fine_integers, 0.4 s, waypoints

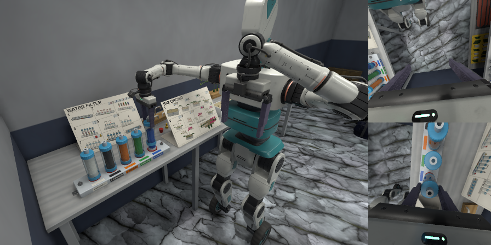R 460 -364 1003, 0 0 -100, 1 -100 0, 56. L 406 170 1186, 0 0 -100, 0 100 0, 128. Base. Camera 927 476 1516, -57 -66 -48, -75 66 -2
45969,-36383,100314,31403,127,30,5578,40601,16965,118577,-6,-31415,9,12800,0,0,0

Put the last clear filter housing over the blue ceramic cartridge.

45901,-36309,98398,31407,127,50,4578,40603,16983,118563,-1,-31415,8,12800,-17,0,0
